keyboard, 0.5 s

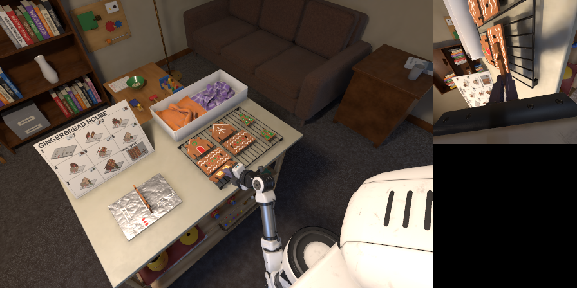R 8 929 596, -61 54 58, 40 84 -37, 7. Base. Camera 1816, -3 77 63, 100 4 0

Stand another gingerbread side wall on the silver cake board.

> a90 r36 s31 k7 q27 l14
